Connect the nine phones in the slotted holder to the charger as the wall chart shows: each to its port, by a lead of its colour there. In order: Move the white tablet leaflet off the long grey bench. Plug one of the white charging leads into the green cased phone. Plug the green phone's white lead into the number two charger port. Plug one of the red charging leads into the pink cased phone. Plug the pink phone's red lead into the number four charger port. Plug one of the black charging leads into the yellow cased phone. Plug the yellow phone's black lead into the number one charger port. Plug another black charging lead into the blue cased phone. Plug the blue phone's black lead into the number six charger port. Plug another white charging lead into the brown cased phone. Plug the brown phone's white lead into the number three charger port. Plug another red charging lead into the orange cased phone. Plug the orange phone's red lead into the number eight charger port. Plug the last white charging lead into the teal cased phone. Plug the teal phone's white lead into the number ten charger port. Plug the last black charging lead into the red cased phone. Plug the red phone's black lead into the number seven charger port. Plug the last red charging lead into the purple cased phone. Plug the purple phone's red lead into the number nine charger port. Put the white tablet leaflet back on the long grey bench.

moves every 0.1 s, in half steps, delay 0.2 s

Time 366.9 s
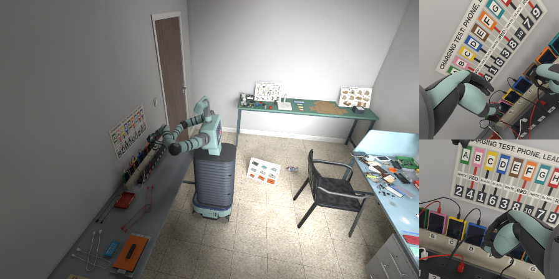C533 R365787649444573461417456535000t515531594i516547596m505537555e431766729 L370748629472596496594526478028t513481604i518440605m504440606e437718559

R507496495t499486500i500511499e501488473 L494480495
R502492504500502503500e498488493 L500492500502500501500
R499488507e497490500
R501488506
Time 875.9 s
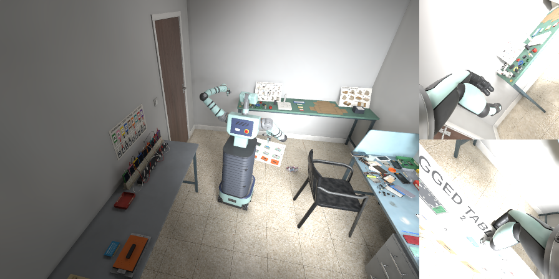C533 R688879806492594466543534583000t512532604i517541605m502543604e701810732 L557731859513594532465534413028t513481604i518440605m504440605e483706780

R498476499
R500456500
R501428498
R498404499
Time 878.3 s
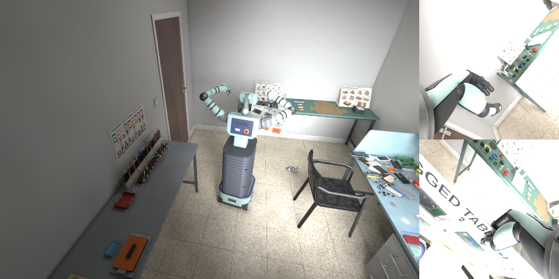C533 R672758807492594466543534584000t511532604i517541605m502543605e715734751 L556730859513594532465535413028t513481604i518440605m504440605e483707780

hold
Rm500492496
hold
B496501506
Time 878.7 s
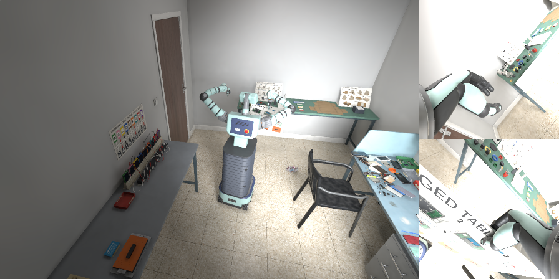C533 R672757807492594466543534584000t511532604i517541605m504544605e714732751 L556730859513594532465535413028t513481604i518440605m504440605e483706780

B488504520
R495492493 B478507535
B469509548
Rt506530483 B462511559
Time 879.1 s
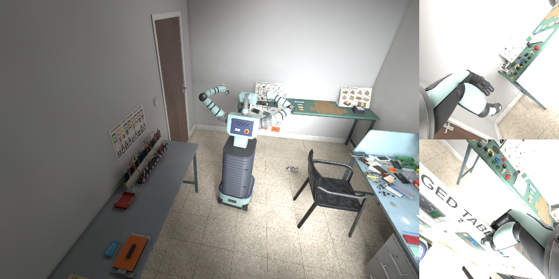C533 R667758809493594465539535585000t511532604i517541605m503544605e712732752 L550731855511594532469534411028t513481604i518440605m504440605e480706775

B458512566
B456512568
B457512567
B461511562
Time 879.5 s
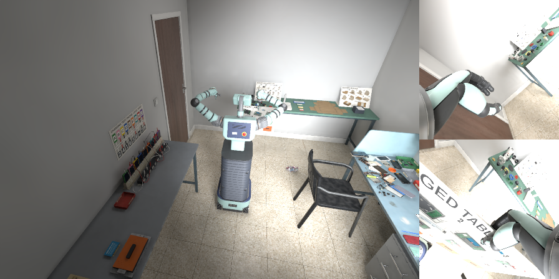C533 R634757806501594465520534592000t511532604i517541605m503544605e690732762 L509730827505594535488535407028t513481604i518440605m504440605e458706732

B467509552
B475507540
B484505525
B493503511
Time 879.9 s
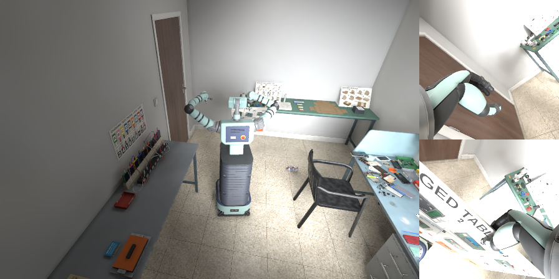C533 R611757800507594466505534594000t511533604i517541605m503544605e673732766 L484730800499594535504535406028t513481604i518440605m504440605e450706699

Rt507530483m501491495 B495505511
B490510523
B482517538
B475523551
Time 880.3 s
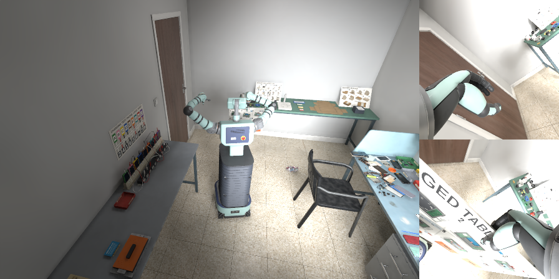C533 R604759801508593465500535594000t512532604i517541605m504544605e666732768 L478731795496594534509534406028t513481604i518440605m504440605e447706689

B470527561
B468529567
B467530569
B468529566
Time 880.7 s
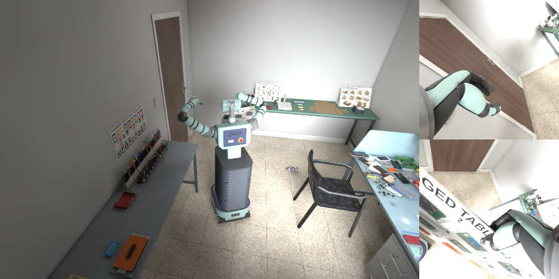C533 R571757789515594468483534593000t512532604i517541605m504543604e639731771 L448730760491594534525535410028t513481604i518440605m504440605e438707653

B471526560
B475522551
B482517539
B489510524
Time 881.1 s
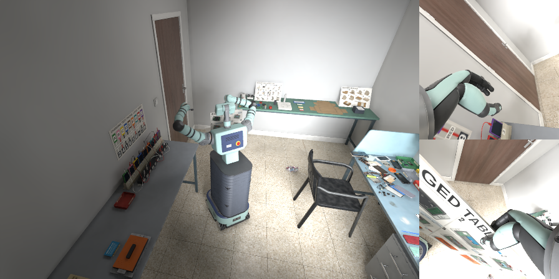C533 R541757775520594471466534588000t512532604i517541605m504544605e612732769 L426730724485594531542535416028t513481604i518440605m504440605e436706617

B495505510
Rt508530483 B497507511
B494514524
B490523539
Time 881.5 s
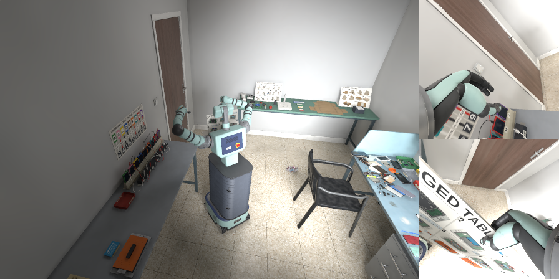C533 R534758771521594472461534586000t512532604i517541605m504544605e604732768 L421730714483594530546534418028t513481604i518440605m504440605e436706607

B486531552
B483537562
Rm500493497 B481540567
B481540568
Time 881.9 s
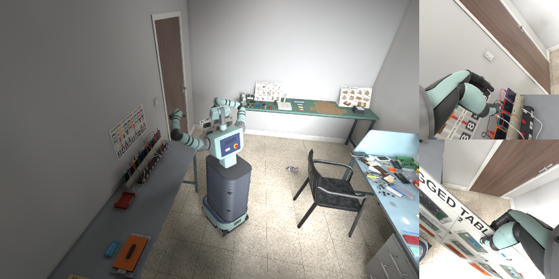C533 R507757755526594476449534579000t514532604i517541605m504542604e577731764 L404730681479594527558535426028t513481604i518440605m504440605e435707578

B482538566
B484535559
B487529549
B491521535
